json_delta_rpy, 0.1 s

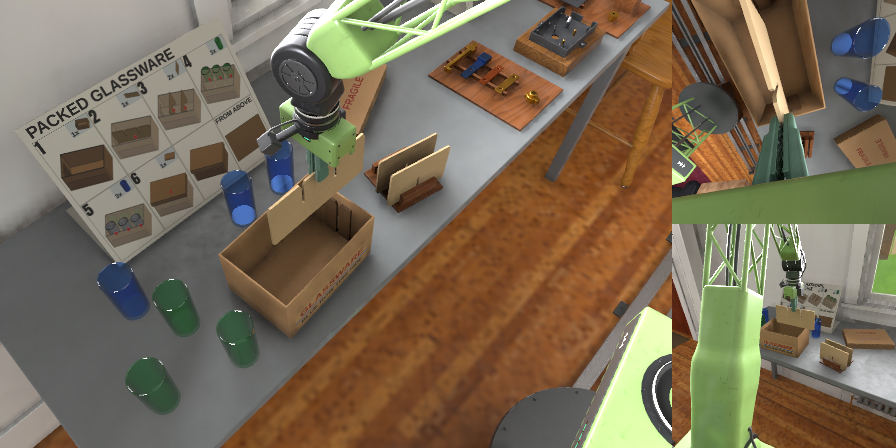R 734 102 219, 0 0 -100, 99 -12 0, 3. Base. Camera 390 540 907, 32 -46 -83, -81 -59 1

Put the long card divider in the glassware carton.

{"arm": {"position": {"x": -0.6, "y": 17.8, "z": 0.3}, "rotation": {"roll": -0.2, "pitch": -0.3, "yaw": 0.8}, "grip": 0.00}}
